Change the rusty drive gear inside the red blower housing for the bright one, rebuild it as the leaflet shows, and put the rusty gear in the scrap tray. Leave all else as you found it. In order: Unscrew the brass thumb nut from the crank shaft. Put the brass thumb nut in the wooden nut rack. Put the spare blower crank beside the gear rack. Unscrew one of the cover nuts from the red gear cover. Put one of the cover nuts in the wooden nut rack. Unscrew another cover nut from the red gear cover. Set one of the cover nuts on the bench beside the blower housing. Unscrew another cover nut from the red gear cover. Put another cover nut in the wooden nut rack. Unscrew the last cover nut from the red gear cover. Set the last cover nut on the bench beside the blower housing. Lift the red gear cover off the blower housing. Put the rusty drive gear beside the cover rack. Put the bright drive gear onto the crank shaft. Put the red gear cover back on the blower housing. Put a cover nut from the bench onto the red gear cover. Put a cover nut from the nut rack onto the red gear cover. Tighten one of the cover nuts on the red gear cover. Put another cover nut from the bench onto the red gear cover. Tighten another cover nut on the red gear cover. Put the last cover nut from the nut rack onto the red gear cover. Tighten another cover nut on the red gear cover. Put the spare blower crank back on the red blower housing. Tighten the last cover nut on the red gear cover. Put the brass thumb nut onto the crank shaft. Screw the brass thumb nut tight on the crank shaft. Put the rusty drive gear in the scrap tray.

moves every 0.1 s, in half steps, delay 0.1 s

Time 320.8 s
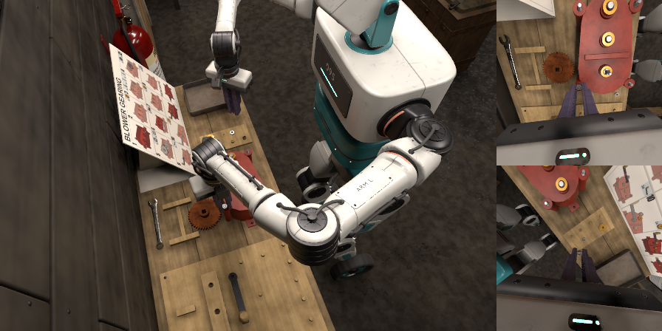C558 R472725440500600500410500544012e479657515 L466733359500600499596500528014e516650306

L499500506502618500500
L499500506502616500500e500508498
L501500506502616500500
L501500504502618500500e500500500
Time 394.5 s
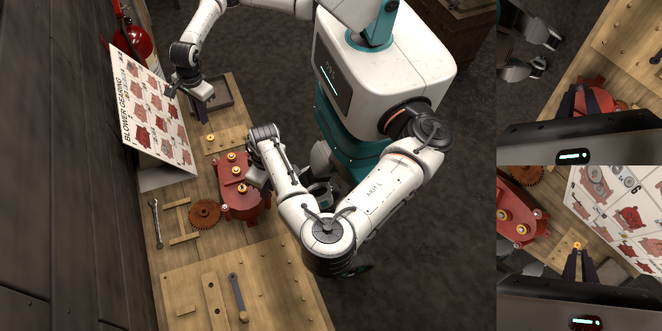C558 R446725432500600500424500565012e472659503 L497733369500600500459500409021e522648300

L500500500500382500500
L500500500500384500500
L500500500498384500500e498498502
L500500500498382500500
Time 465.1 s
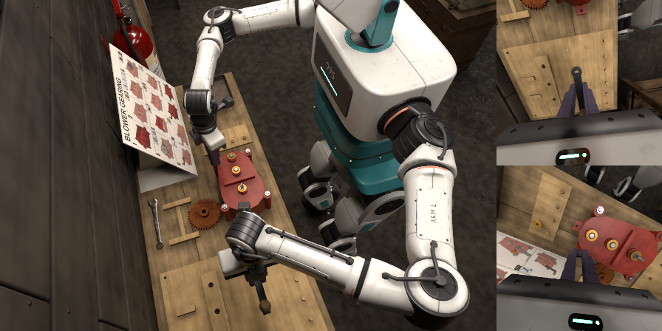C558 R457734399500600500545500411014e466668473 L489720305502600495596500529017e558647280

R500500500500526500500
hold
hold
R498500500500500500525
hold
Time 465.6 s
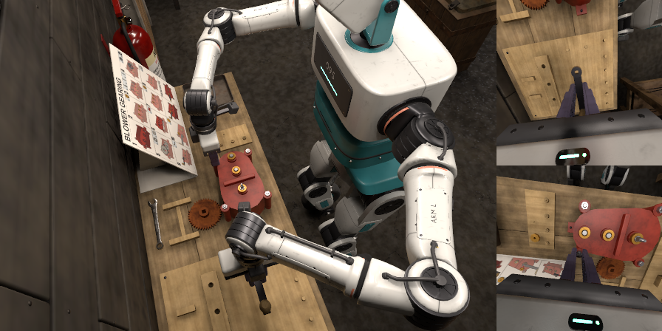C558 R457734399500600500526500403014e466669473 L489720305502600495596500529017e558647280

hold
hold
R500494500 L499498504
R501474504500494500500 L498498522
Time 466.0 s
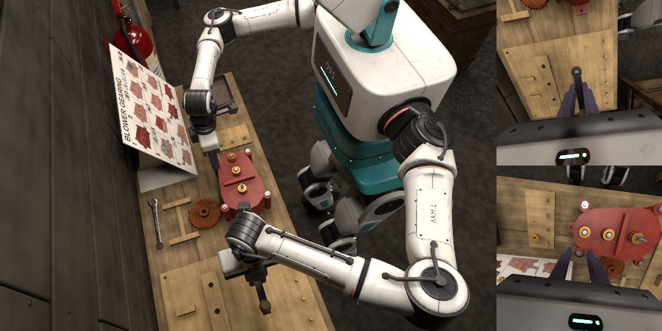C558 R456734399500600500526500403039e466669473 L489720305502600495596500529017e557647280

R498458510500480500500 L493498548
R493464527500444500500 L490496573498500500500e459482515
R490482543500410500500 L487494591e445478522
R488494551500394500500 L485492601e438482527
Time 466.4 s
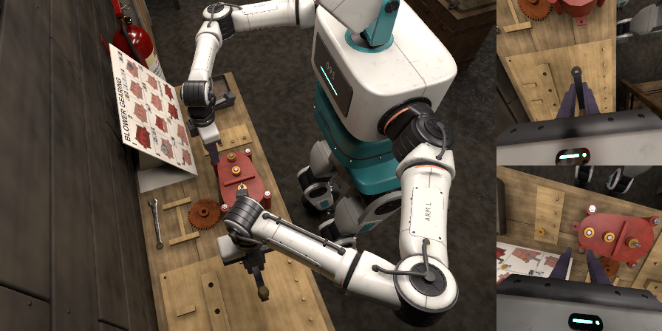C558 R456727401500600500545500411039e466665476 L488720314502600494596500529017e552645282

R488500551500392498500 L487494603500500500500e433484534
R489504549500392498500 L487496603
R491506549500392500500 L487494603
R490506551500392500500 L487494603500500500500
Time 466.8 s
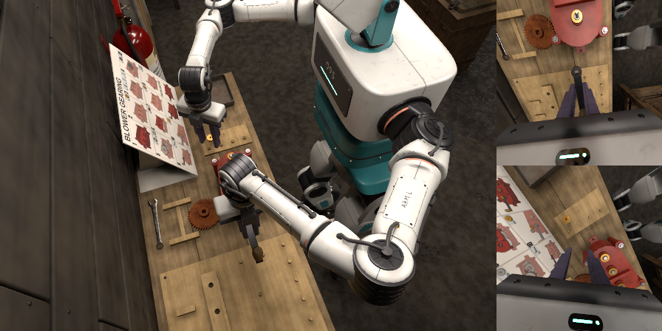C558 R453727412500600500596500471039e467664486 L485719337502600493596500529017e537641290

R488506551500392500500 L486496597e432486558
R489508549500392500500 L488500585
R490508545502392500500 L491506568
R490512541502392500500 L495520538
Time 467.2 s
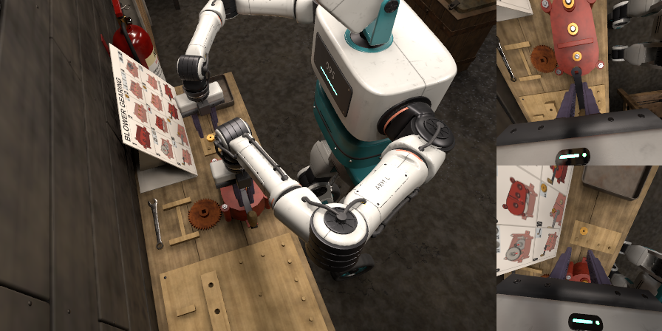C558 R451728423500600499586500550039e470664496 L482718358502600493596500529017e523639302

R493518535500392500500 L497528514
R494524529500392500500 L500520502
R496528524502392500500
R497536516502392500500
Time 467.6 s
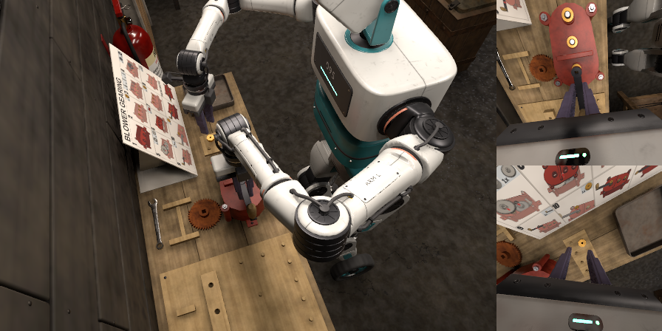C558 R449732431500600499522501597039e473665503 L481723363502600493596500529017e519641305

R497544507500392500500
R500546502500400500500e500508498
R500538500500416500500
R500522498500452500500
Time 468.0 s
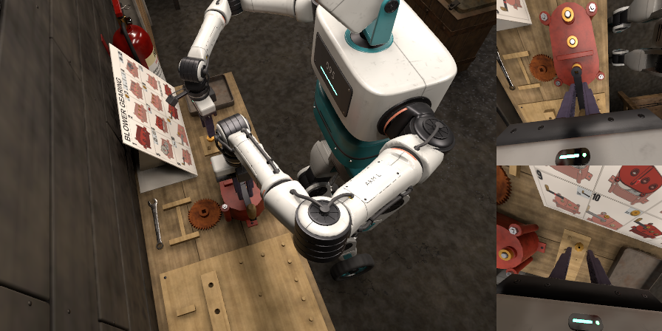C558 R449741433500600500446500584039e474667504 L481723363502600493596500529017e519641305

R500508500500484500500
hold
hold
hold
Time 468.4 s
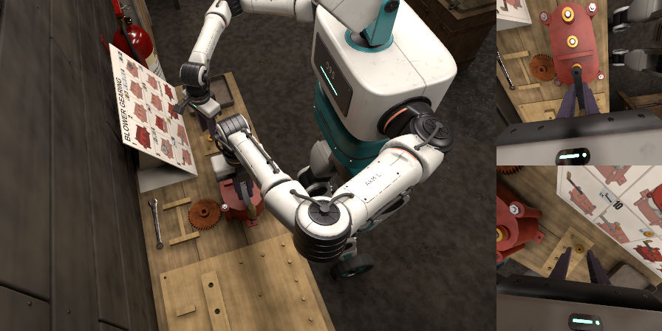C558 R449744433500600500429500570039e473668504 L481723363502600493596500529017e519641305

L500504500
L500508500
L500510500
L500508502
L502508502
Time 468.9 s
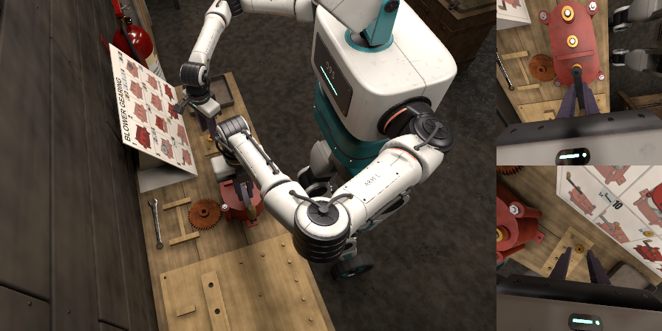C558 R449744433500600500429500571039e474668504 L481725363502600493596500529017e519642305

L502510500
L500510500
L500508500
L500508500
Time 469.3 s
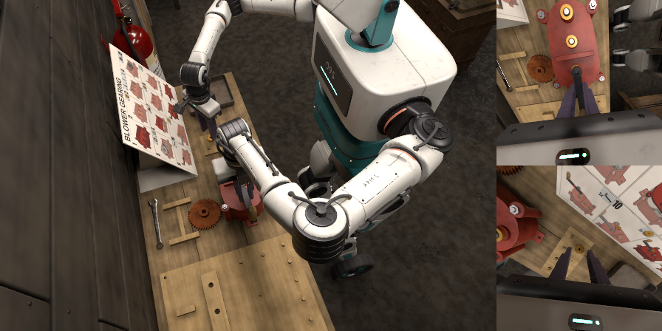C558 R449744433500600500429500571039e474668504 L482727363502600493596500529017e518643305

L500510500
L500510500
L500510500
L502510500
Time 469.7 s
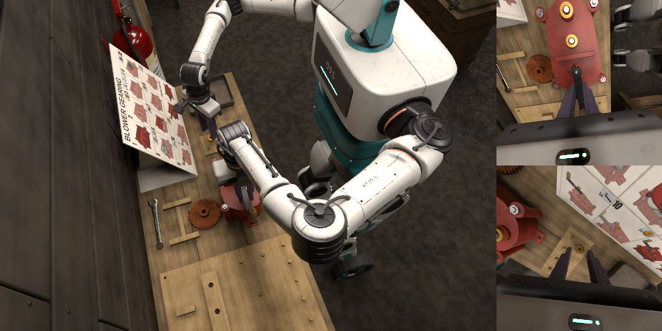C558 R449744433500600500429500571039e474668504 L481729363502600493596500529017e518644305

L502508500
hold
L500504500
hold
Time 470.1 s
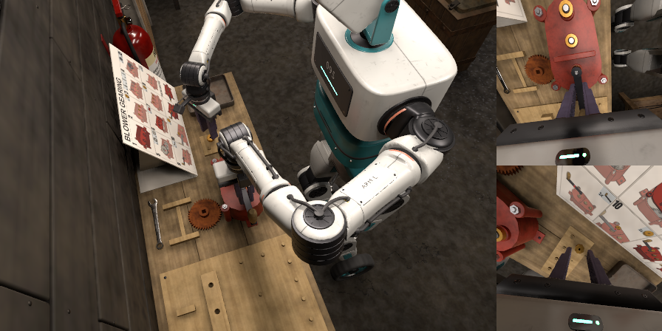C558 R449744433500600500429500571039e474668504 L481730363501600494596501529017e518645305

L500500500
hold
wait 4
R498518500
R498536500
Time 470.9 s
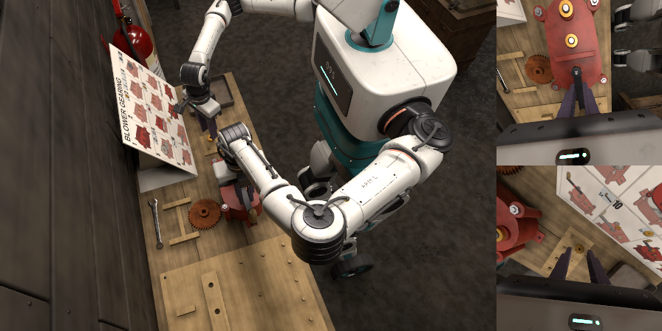C558 R449744433500600500429500571039e474668504 L482730363502600494596500529017e518645305

R500538500
R500530500
R500518500
hold
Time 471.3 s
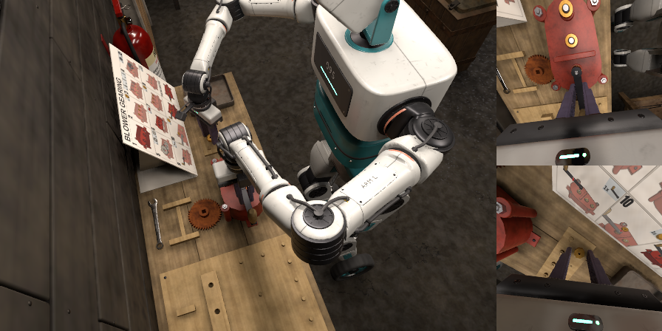C558 R449752433501600500429501571039e474671503 L481730363502600494596500529017e518645305

R500500500
hold
R500500500500500500461
hold
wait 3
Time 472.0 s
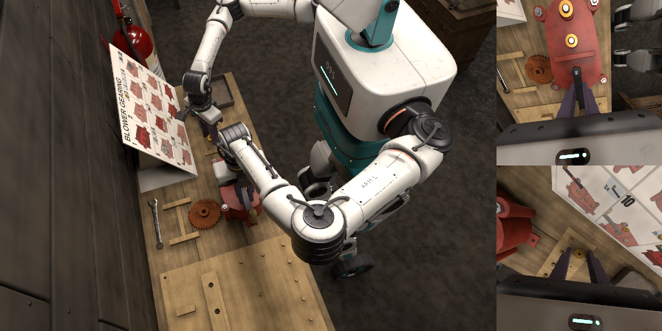C558 R449752433500600500429500571033e474671503 L481730363502600494596500529017e518645305

hold
R500496500
R500478500
R500456500500498502500
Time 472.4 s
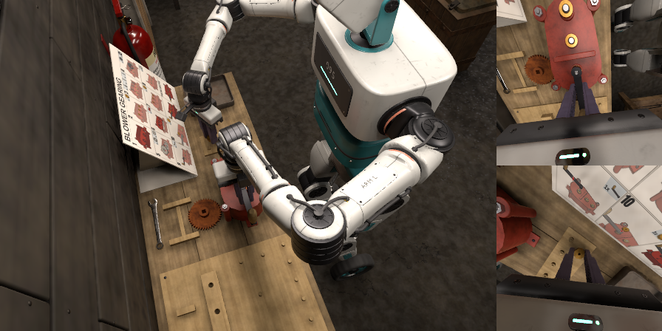C558 R449751433501600500429500571025e474671503 L481730363502600494596500529017e518645305

R502432500500492502500
R506418501500486500500
R520416504502482498500
R533420506502480498500
